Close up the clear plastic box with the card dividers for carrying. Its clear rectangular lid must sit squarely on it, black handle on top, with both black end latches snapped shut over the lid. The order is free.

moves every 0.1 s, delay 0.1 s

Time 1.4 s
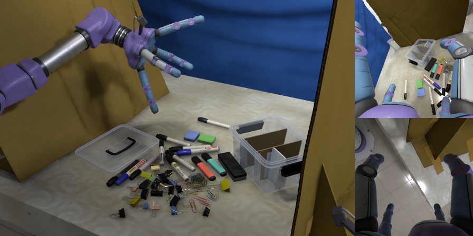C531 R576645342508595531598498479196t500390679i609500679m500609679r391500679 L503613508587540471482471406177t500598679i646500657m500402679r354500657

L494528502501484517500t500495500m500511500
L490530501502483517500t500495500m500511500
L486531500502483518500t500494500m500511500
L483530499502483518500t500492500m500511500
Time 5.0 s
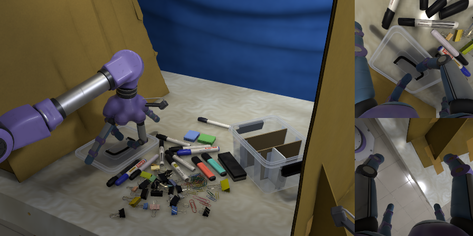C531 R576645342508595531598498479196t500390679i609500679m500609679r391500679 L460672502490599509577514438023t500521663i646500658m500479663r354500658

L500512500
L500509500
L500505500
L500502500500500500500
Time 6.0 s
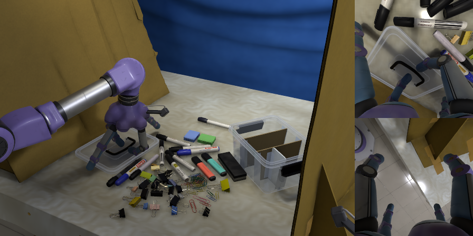C531 R576645342508595531598498479196t500390679i609500679m500609679r391500679 L460677502489599509577514438021t500520663i646500658m500479663r354500658

Lt500495500m500505500
Lt500495500m500505500
Lt500495500m500505500
Lt500495500m500506500
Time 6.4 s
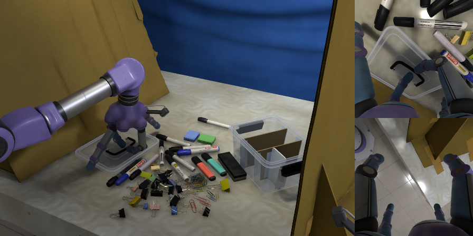C531 R576645342508595531598498479196t500390679i609500679m500609679r391500679 L460677502489599509577514438008t500514663i646500658m500486663r354500658

Lt500501500m500506500
Lt500499498m500503497
Lt500496496i496500504m500505494r504500504
Li493500506m500504495r507500506
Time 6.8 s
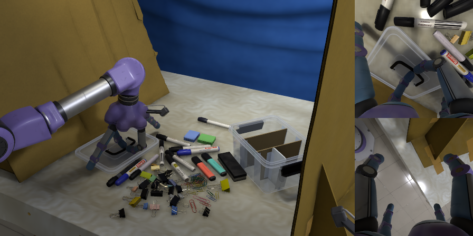C531 R576645342508595531598498479196t500390679i609500679m500609679r391500679 L460677502489599509577514438004t500513663i646500658m500489664r354500658

Lt500495497i492500506r508500506
Lt500495497i495500504m500506496r505500504
Lt500494497i493500505m500507496r507500505
L500500500t500494496i492500506m500508495r508500506
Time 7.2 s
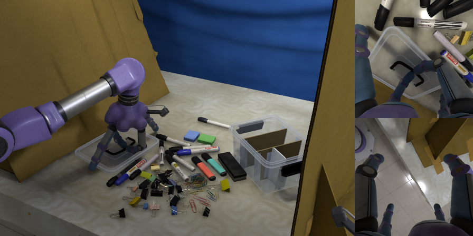C531 R576645342508595531598498479196t500390679i609500679m500609679r391500679 L460677502489599509577514438003t500512663i638500664m500489663r362500664

L500499500498500498500
L499498500496500495500t500493495i492500505m500510493r508500505
L498497501493500492500i493500504r507500504
L497496502491500489500i494500504m500511492r506500504
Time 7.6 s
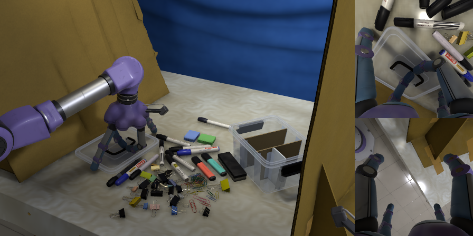C531 R576645342508595531598498479196t500390679i609500679m500609679r391500679 L460677502492600506577510437003t500511663i630500670m500489663r370500670

L497495503489500487500i493500504r507500504
L497495503488500486500
L497495503489500487500t500493494i497500501r503500501
L497496502492500490500i498500501r502500501
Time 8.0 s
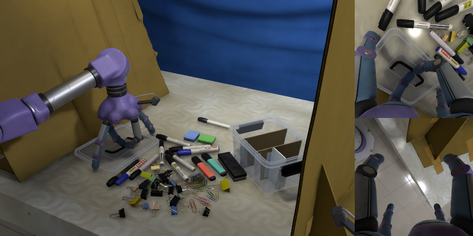C531 R576645342508595531598498479196t500390679i609500679m500609679r391500679 L460675502510599492577487438003t500511663i621500675m500489663r379500675

L498497501495500493500i497500501r503500501
hold
hold
Li498500501r502500501
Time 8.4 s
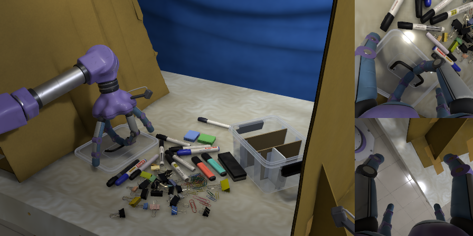C531 R576645342508595531598498479196t500390679i609500679m500609679r391500679 L459673503520597484575474439003t500511663i618500676m500489663r382500676

L500501500501500501500t500496497i499500500m500506496r501500500
L500502500503500504500t500499500i501500500m500501500r499500500
L501503500505500507500t500502500m500498500
L501503500508500510500t500504500i501500500m500495500r499500500
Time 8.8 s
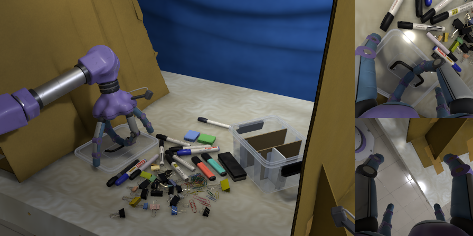C531 R576645342508595531598498479196t500390679i609500679m500609679r391500679 L459674502518597486576477439003t500511663i617500677m500489663r383500677

L501503500510500512500t500510499i506500497m500490500r494500497
L501503499510500512500t500510499i515500491m500491500r485500491
L500504500510500512500t500506500i517500490r483500490
L498504501511500513500i516500489m500497500r484500489
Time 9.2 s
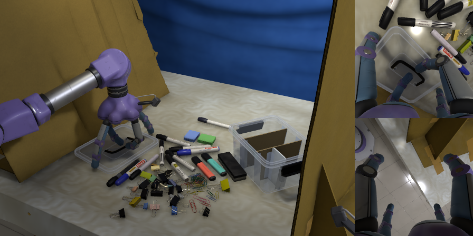C531 R576645342508595531598498479196t500390679i609500679m500609679r391500679 L459675503502600498578497437019t500520663i624500673m500481663r376500674

L497501502510500513500i514500489r486500489
L497496502510500512500i510500492r490500492
L497493502510500511500i507500494r493500494
L498493502510500511500t500499499
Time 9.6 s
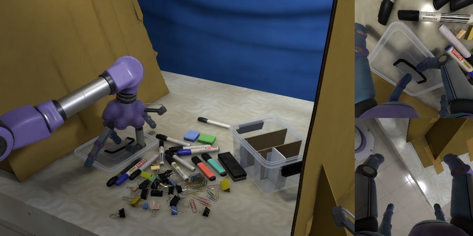C531 R576645342508595531598498479196t500390679i609500679m500609679r391500679 L457675504485598512576519438025t500523664i643500660m500478663r358500660

L498494502510500512500
L498494502510500513500t500498499
L498495501510500512500t500497499
L498497501508500510500
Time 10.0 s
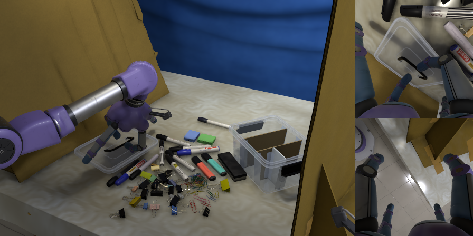C531 R576645342508595531598498479196t500390679i609500679m500609679r391500679 L456672505469592525571540442026t500524663i645500658m500478663r355500658

L497499502505500507500t500497499
hold
L498502501501500501500
Lt500501501
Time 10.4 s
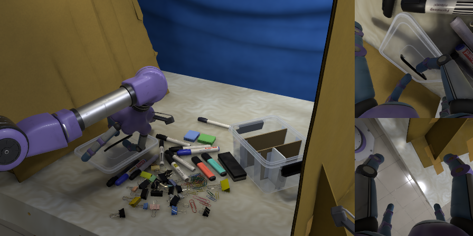C531 R576645342508595531598498479196t500390679i609500679m500609679r391500679 L455671506460586532567551446023t500521662i646500658m500478663r355500658

hold
R500500500 Lt500496501m500505500
hold
Lt500495500m500505500
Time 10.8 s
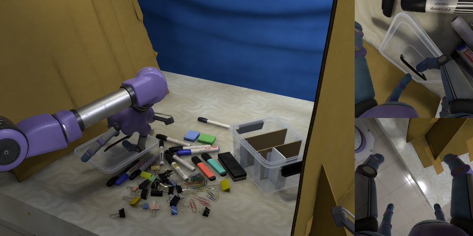C531 R576645342508595531598498479196t500390679i609500679m500609679r391500679 L455671506460586532567552446022t500520663i646500658m500479663r355500658

Lt500495500m500506500
Lt500495500m500506500
Lt500495500m500506500
L500500500t500495500m500506499
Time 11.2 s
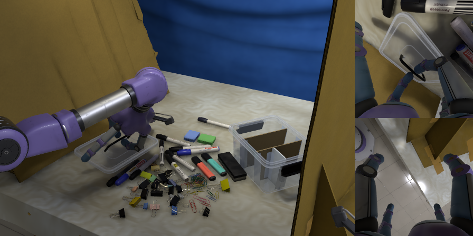C531 R576645342508595531598498479196t500390679i609500679m500609679r391500679 L455671506460586532567552446008t500513663i646500658m500486664r355500658

Lt500499500m500502499
Lt500496496i498500502m500507494r502500502
Lt500492492i493500506m500514488r507500505
Lt500489490i492500506m500518485r508500506
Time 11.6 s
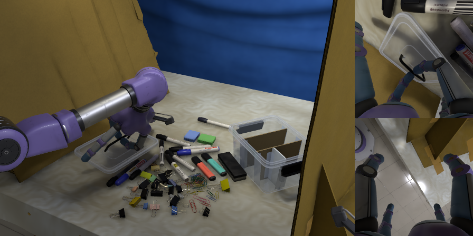C531 R576645342508595531598498479196t500390679i609500679m500609679r391500679 L455671506460586532567551446002t500511663i645500658m500489663r355500658

Lt500490492i492500506r508500506
Li492500506r508500506
Li492500505m500516487r508500505
Li492500505r508500505
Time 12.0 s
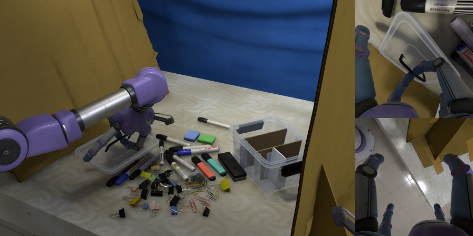C531 R576645342508595531598498479196t500390679i609500679m500609679r391500679 L455671506460586532567551446001t500510662i635500666m500490662r366500666

Li492500505r508500505
Li492500505r507500504
L501496500i492500505r507500504
L501489499i491500504r507500504
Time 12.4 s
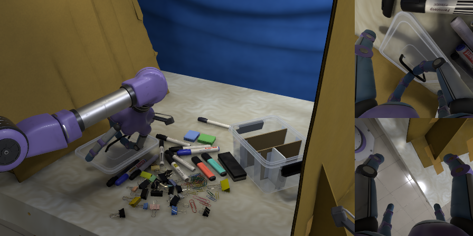C531 R576645342508595531598498479196t500390679i609500679m500609679r391500679 L455671506460586532567552446001t500510662i625500672m500490662r375500672

L503479498i492500504r506500503
L506470497500501500500r506500503
L513464496499504500500
L524465493496507500500
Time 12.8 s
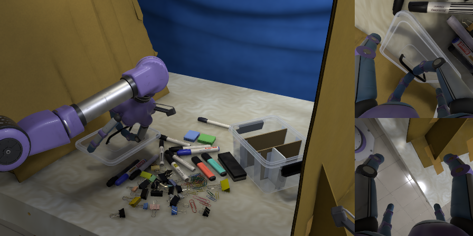C531 R576645342508595531598498479196t500390679i609500679m500609679r391500679 L457661505461586533566551445001t500510662i616500677m500490662r382500676

L534467491495510500500
L542467490494513500500
L546469490494516499500
L546472492495518498500
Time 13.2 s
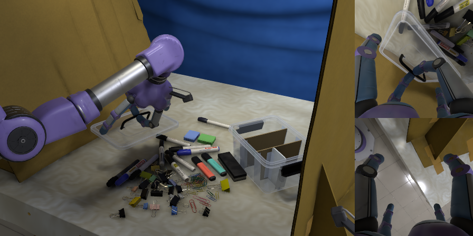C531 R576645342508595531598498479196t500390679i609500679m500609679r391500679 L473647501467589532556546431001t500510661i616500677m500490662r384500676

L544477495496521498500
L543481497497524497500
L542484499497525496500
L542486500498526496500
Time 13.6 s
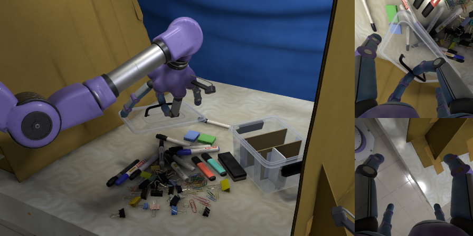C531 R576645342508595531598498479196t500390679i609500679m500609679r391500679 L492638499480591535532540414001t500510661i616500677m500490662r384500676

L541487501498527496500
L541487500499527495500
L541487500500527495500
L541489499500528495500
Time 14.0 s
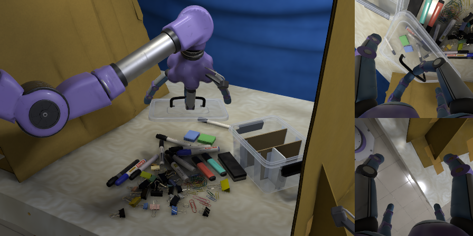C531 R576645342508595531598498479196t500390679i609500679m500609679r391500679 L510632499499593537499537407001t500510661i616500677m500490662r384500676

L541491498500528495500
L540493496500527496500
L539495493501527496500
L538497491501527496500
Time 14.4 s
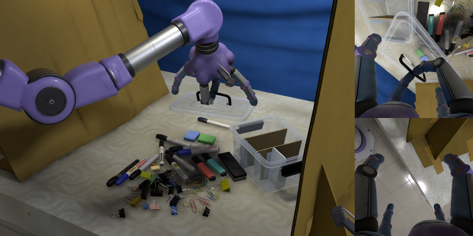C531 R576645342508595531598498479196t500390679i609500679m500609679r391500679 L528628498518593533464538415001t500510661i616500677m500490662r384500676

L537500489501527496500
L538501489502527496500
L538502488502528496500
L537501488502528497500
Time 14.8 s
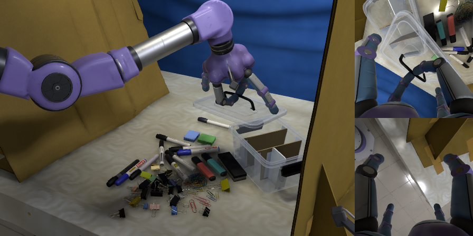C531 R576645342508595531598498479196t500390679i609500679m500609679r391500679 L545628493533591525435541436001t500510661i616500677m500490662r384500676

L534501489501525497500
L528501491501520497500
L518501495500513497500
L509501498500506498500
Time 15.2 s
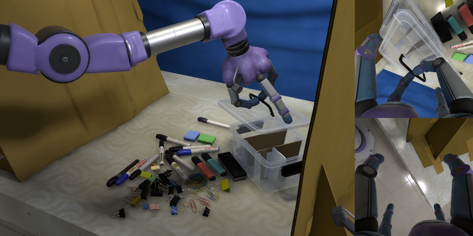C531 R576645342508595531598498479196t500390679i609500679m500609679r391500679 L559629488542590514419544462001t500510661i616500677m500490662r384500676

hold
hold
hold
L499500500
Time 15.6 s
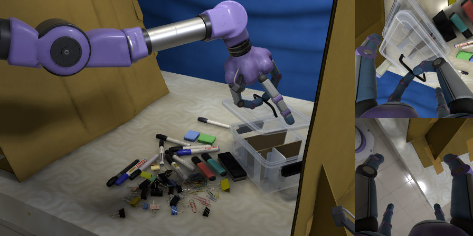C531 R576645342508595531598498479196t500390679i609500679m500609679r391500679 L560629488544589513418545464001t500510661i616500677m500490662r384500676

L500500499
L502503496
L504506491
L506511485
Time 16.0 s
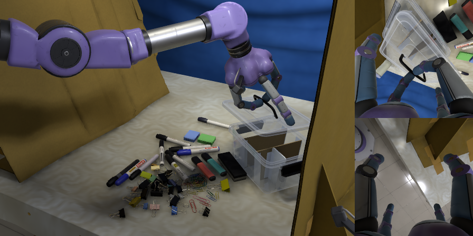C531 R576645342508595531598498479196t500390679i609500679m500609679r391500679 L560630487544589513419545464001t500510661i616500677m500490662r384500676

L508514482
L508514483
L507513486500499501500
L504513491
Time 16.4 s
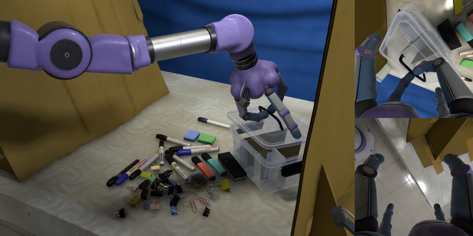C531 R576645342508595531598498479196t500390679i609500679m500609679r391500679 L563635480543589513418545464001t500510661i616500677m500490662r384500676

L502512496
L499510498
L499506498
L499504496
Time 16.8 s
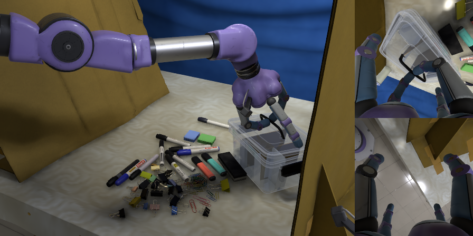C531 R576645342508595531598498479196t500390679i609500679m500609679r391500679 L564640478543589513418544463001t500510661i616500677m500490662r384500676

L498502495500500501500
L498502494501500502500
L499502495503500502500
L499504496503500502500
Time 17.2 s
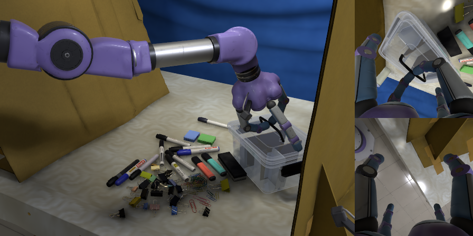C531 R576645342508595531598498479196t500390679i609500679m500609679r391500679 L563641476541590514418543464001t500510662i616500677m500490662r384500676

L499504497502500502500
L500503499
L499503500
L499502500
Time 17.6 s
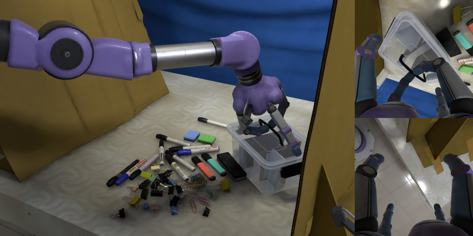C531 R576645342508595531598498479196t500390679i609500679m500609679r391500679 L563643475539590517417543465001t500510661i616500677m500490662r384500676

hold
hold
L500502500
hold
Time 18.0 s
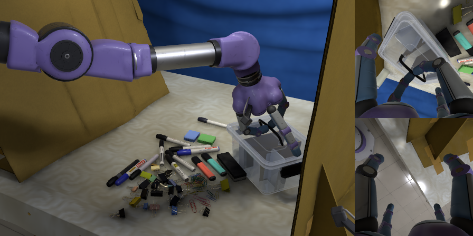C531 R576645342508595531598498479196t500390679i609500679m500609679r391500679 L563643475539590517417543465001t500510661i616500677m500490662r384500676

hold
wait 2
L499502501500503500500t500488491m500520484
L499502503501506500500t500487490m500521483r501500501
L499501505501509499500
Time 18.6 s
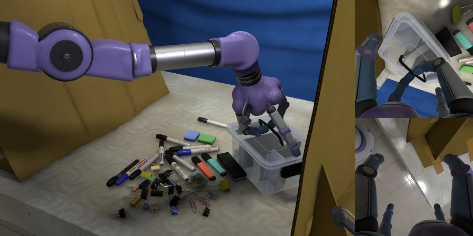C531 R576645342508595531598498479196t500390679i609500679m500609679r391500679 L563643475540590516416543467000t500510661i616500677m500490662r384500676

L499501506500512499500
L498501507500513498500
L498500507500513498500
L498501506500512497500
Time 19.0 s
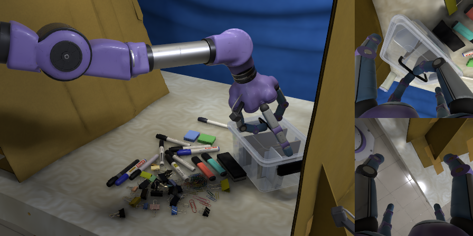C531 R576645342508595531598498479196t500390679i609500679m500609679r391500679 L562643477544589509412545482000t500510661i616500677m499490662r384500677

L499500506500512496500
L498501507500512496500
L498501507500512495500
L498501506499511494500
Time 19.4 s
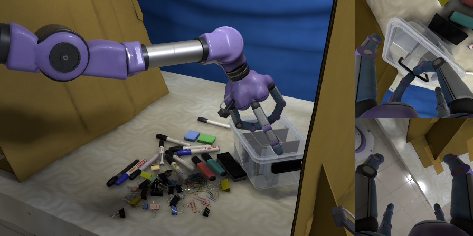C531 R576645342508595531598498479196t500390679i609500679m500609679r391500679 L562643480550587502413550498000t500510662i616500677m498490662r385500677

L498502506499511494500
L498501506499511493500
L498501506499510493500
L498502505499508494500
